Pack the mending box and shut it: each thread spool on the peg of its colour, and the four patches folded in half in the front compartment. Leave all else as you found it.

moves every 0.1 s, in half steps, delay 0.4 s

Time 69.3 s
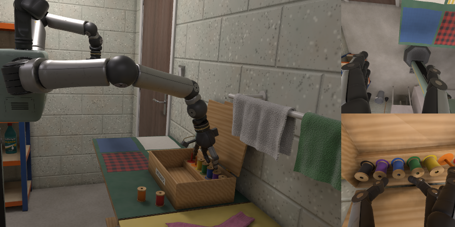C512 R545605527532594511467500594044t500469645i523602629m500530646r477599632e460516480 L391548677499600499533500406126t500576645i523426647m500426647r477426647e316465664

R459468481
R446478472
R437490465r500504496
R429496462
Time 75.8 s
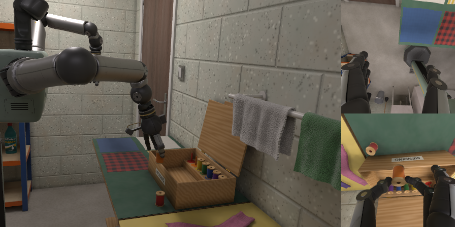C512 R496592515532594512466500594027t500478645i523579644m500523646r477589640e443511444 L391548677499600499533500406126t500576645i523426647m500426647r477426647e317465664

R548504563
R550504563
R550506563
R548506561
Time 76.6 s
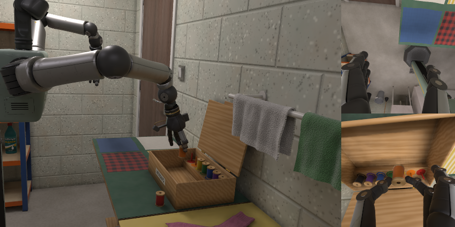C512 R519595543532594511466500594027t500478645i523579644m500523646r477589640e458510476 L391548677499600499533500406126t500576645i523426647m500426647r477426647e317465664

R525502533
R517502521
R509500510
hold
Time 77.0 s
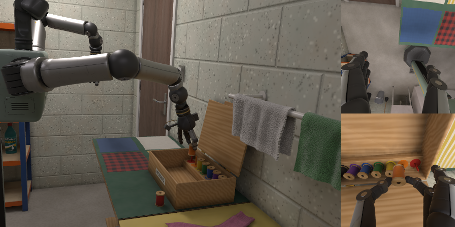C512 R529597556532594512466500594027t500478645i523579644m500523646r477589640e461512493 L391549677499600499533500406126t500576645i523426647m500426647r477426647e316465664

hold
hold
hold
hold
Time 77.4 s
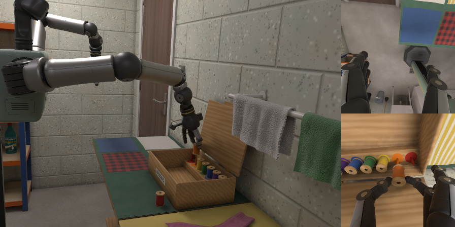C512 R533598560532594512466500594027t500478645i523579644m500523646r477589640e461514498 L391548677499600499533500406126t500576645i523426647m500426647r477426647e316465664

R499498496
hold
hold
hold
hold
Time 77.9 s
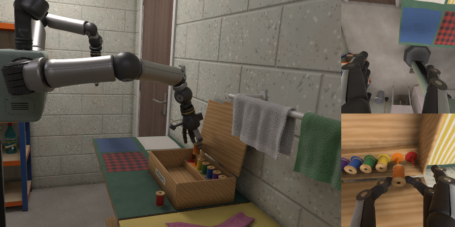C512 R533598560532594512466500594027t500478645i523579644m500523646r477589640e461514497 L391548677499600499533500406126t500576645i523426647m500426647r477426647e316465664

R499502496
R499506496
R499508496
R501508496
R498510498
R498510500
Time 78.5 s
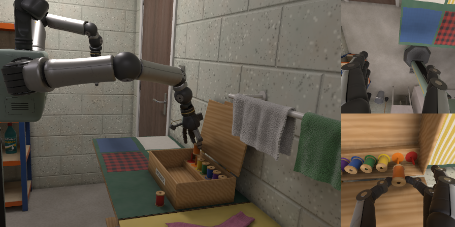C512 R533598560532594512466500594027t500478645i523579644m500523646r477589640e461514497 L391548677499600499533500406126t500576645i523426647m500426647r477426647e316465664

R496510499
R496510497
R499510496e499502504
R499510496
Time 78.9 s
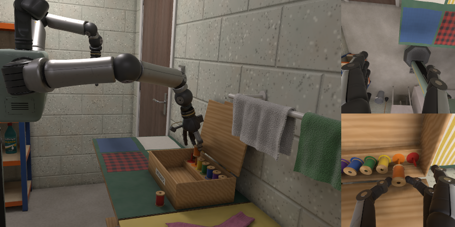C512 R533600560532594512466500594027t500478645i523579644m500523646r477589640e461515497 L391548677499600499533500406126t500576645i523426647m500426647r477426647e316465664

R498506500
R498506498
R498502498
hold
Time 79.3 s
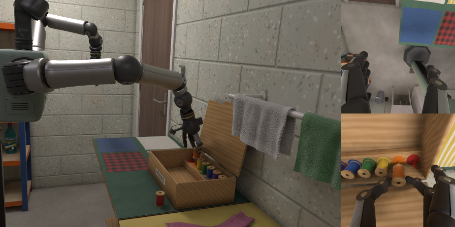C512 R533603559532594512466500594027t500478645i523579644m500523646r477589640e461516498 L391548677499600499533500406126t500576645i523426647m500426647r477426647e316465664

hold
Rt500504499m500493498
R498500498t500501500m500499500
Rt500499500m500501500
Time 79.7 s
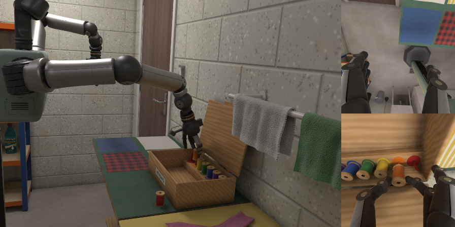C512 R533604560532594512466500594027t500478645i523579644m500523646r477589640e461516498 L391548677499600499533500406126t500576645i523426647m500426647r477426647e316465664

hold
Rt500499500m500500499
Rt500499500m500501500
Rt500495500m500504500
Rt500492500i500512494m500506500r500506495
Ri500519489m500505500r500510492
Ri500515491m500502500r500511492
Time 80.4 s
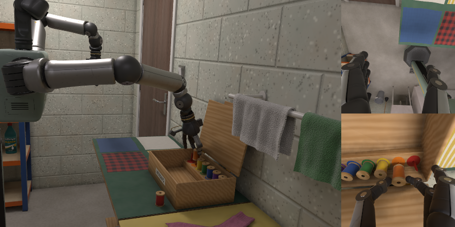C512 R533604560532594512466500594031t500476645i523579644m500525646r477589640e461516498 L391548677499600499533500406126t500576645i523426647m500426647r477426647e317465664

Ri500512491r500508493
Ri500507494r500505496
Rr500503497
hold
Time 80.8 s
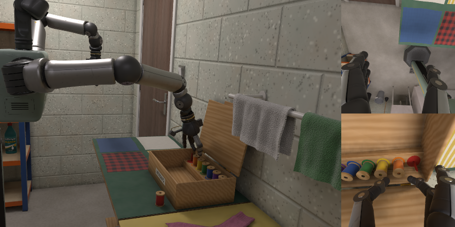C512 R533604560532594512466500594042t500470645i523593637m500530646r477595635e461516498 L391549677499600499533500406126t500576645i523426647m500426647r477426647e316465664

Ri500502498
Ri500501499r500503497
hold
R496496497
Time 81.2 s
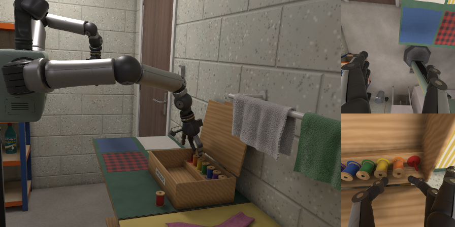C512 R533604560532594512466500594044t500468645i523601630m500530646r477600631e461516498 L391548677499600499533500406126t500576645i523426647m500426647r477426647e316465664

R494490497
R491482494500502500500
R485474491
R480470484
R475472467
R470480452
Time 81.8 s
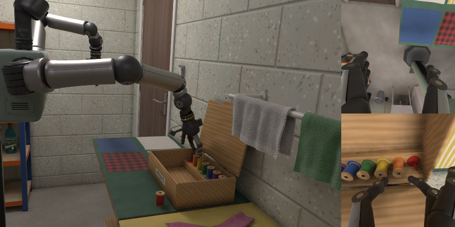C512 R533603559532594512466500594044t500468645i523602629m500530646r477600631e461515497 L391548677499600499533500406126t500576645i523426647m500426647r477426647e316465664

R466490437
R467496431
R466498427
R465500429e482496430
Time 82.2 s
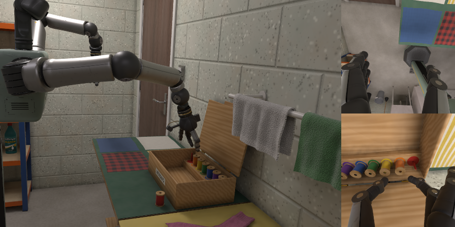C512 R528597555533594511467500594044t500468645i523602629m500530646r477600631e460512487 L391549677499600499533499406126t500576645i523426647m500426647r477426647e316465664

R465500431e479496433
R465498429e475500431
R465498429e473504432
R465498429e469506432
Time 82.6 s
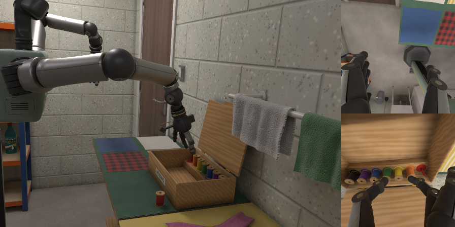C512 R521597540533594511467500594044t500468645i523602629m500530646r477600631e457511471 L391548677499600499533499406126t500576645i523426647m500426647r477426647e317465664

R465500429e466506435
R465500429
R465500431
R465498431
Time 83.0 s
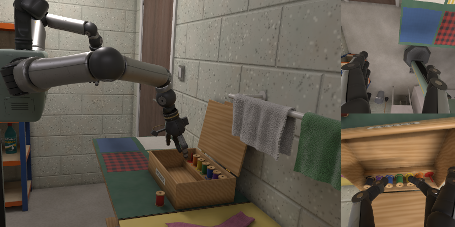C512 R513597525533594512467500594044t500468645i523602629m500530646r477600631e450511455 L391548677499600499533499406126t500576645i523426647m500426647r477426647e317465664

R465498429
R465498429
R465498431
R467506433
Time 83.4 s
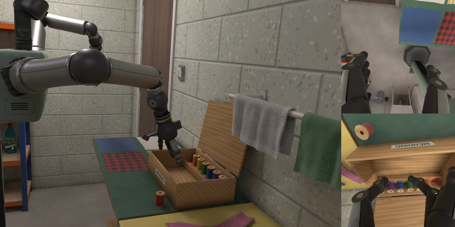C512 R506597511532594512467500594044t500468645i523602629m500530646r477600631e441514441 L391548677499600499533500406126t500576645i523426647m500426647r477426647e317465664

R470524440
R478546454
R488562476
R497568493
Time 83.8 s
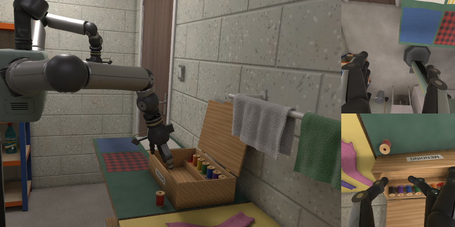C512 R499597496532594512467500594044t500468645i523602629m500530646r477600631e430519429 L391548677499600499533500406126t500576645i523426647m500426647r477426647e317465664

R500564500
R500554502e509504508
R498544500e511502508
R498530500
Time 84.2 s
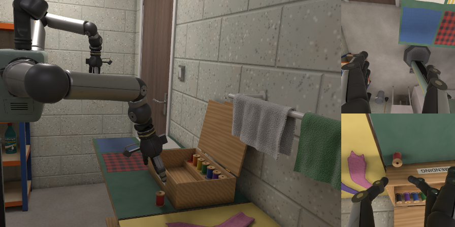C512 R495608487532594512467500594044t500468645i523602629m500530646r477600631e426524425 L391548676499600499533500406126t500576645i523426647m500426647r477426647e317465664

R496522499
R498512500
hold
R498500500
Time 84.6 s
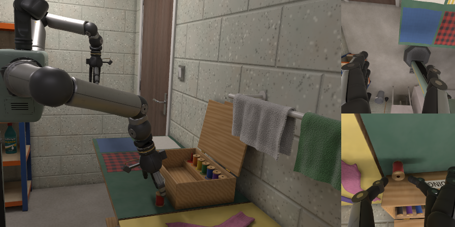C512 R495619488532594511467500594044t500468645i523602629m500530646r477600631e428525426 L391548677499600499533500406126t500576645i523426647m500426647r477426647e317465664

hold
hold
hold
R498498502
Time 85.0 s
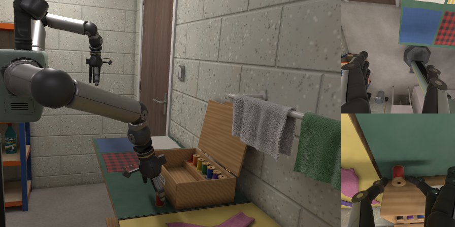C512 R495622488532594511467500594044t500468645i523602629m500530646r477600631e428525426 L391548677499600499533500406126t500576645i523426647m500426647r477426647e317465664

R497498504
hold
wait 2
Rt500503500m500498500r500502498
Rt500505500m500496500
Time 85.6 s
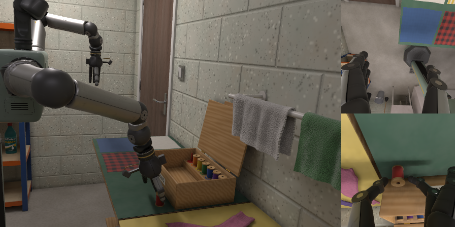C512 R495622488532594511467500594044t500468645i523602629m500530646r477600631e428525427 L391548677499600499533500406126t500576645i523426647m500426647r477426647e317465664

Rt500505500
Rt500505500m500496500r500503497
Rt500505500m500496500
Rt500505500m500496500
Rt500505500m500496500
Rt500505500m500496500
Rt500502499m500497499r500503497
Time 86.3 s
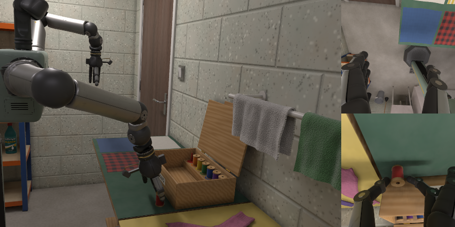C512 R495622488532594511467500594034t500474645i523602629m500525646r477599632e428525427 L391548677499600499533500406126t500576645i523426647m500426647r477426647e317465664

Rt500505498i500496503m500492497r500501499
Rt500508497i500494505m500487496r500498502
Ri500494505r500495504
Ri500494505r500494504
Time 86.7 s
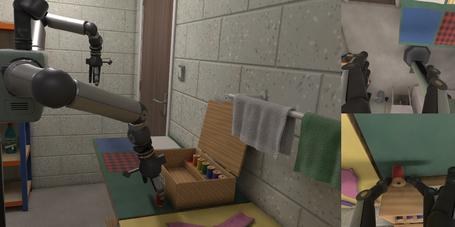C512 R495622488532594511467500594028t500477645i523602629m500523647r477599632e428525427 L391548677499600499533500406126t500576645i523426647m500426647r477426647e317465664

Ri500494505r500494504
Ri500493505r500495504
Ri500493504r500493504
Ri500494504
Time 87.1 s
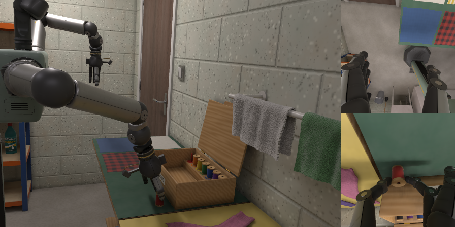C512 R495622488532594511467500594026t500478645i523597634m500522646r477595636e428525427 L391548677499600499533500406126t500576645i523426647m500426647r477426647e317465664

R498494500i500493504r500496502
R498486500i500493504r500496502
R498472500i500496502r500495502
R496456499i500497501
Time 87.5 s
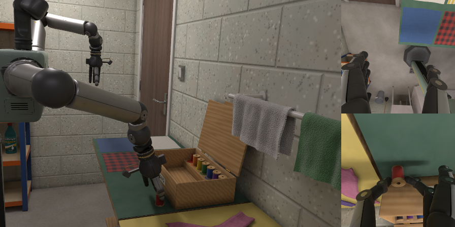C512 R495622488532594511467500594026t500478645i523588640m500522646r477587641e428525427 L391548677499600499533500406126t500576645i523426647m500426647r477426647e317465664

R498440500t500508498i500497501r500496502
R496430499
R496424499i500497501r500498501
R498420500
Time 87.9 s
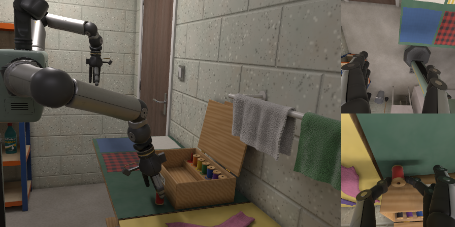C512 R495618488532594512467500594026t500478645i523582643m500522646r477581644e427525426 L391548677499600499533500406126t500576645i523426647m500426647r477426647e317465664

R501424508500502500500
R507434528e523470520
R516450547e541464535
R524476563e551464547
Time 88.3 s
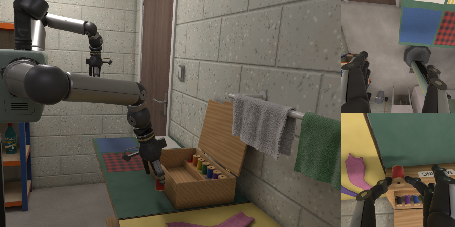C512 R495603488532594512467500594026t500478645i523578645m500522646r477578645e424522424 L391548676499600499533500406126t500576645i523426647m500426647r477426647e317465664

R527496570
R526502571
R526504573
R526506573
